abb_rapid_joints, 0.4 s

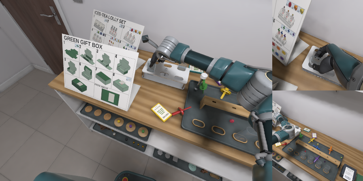R joints 85 19 -92 78 -126 57 -95, 687 68 993, 5 34 -94, 99 -14 0, 23, tips 15 27 124, 24 65 125, 7 65 125, -10 43 56, -22 42 51. Torso joints 732. Base. Head 15 52. Camera 128 17 1446, 59 16 -79, 25 -97 0
MoveAbsJ [84.9,19.2,-92.3,77.7,-126.5,56.8,-95.1], vmax, fine, tool0;
g_MoveTo 23.0;
Set_thumb [15.5,26.8,124.3];
Set_index [24.1,64.8,125.5];
Set_middle [6.5,64.7,125.1];
Set_ring [-9.8,42.8,55.8];
Set_little [-21.9,42.1,50.6];
Set_torso [731.8];
Set_base [0.0,0.0,0.0];
Set_head [14.6,51.9];

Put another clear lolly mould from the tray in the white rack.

MoveAbsJ [83.0,19.0,-93.1,77.0,-128.4,55.0,-94.3], vmax, fine, tool0;
g_MoveTo 8.2;
Set_thumb [16.2,44.1,119.3];
Set_index [22.1,57.0,122.5];
Set_middle [6.0,56.0,122.0];
Set_ring [-9.9,43.1,55.7];
Set_little [-21.6,42.1,50.5];
Set_base [-0.1,0.1,0.0];
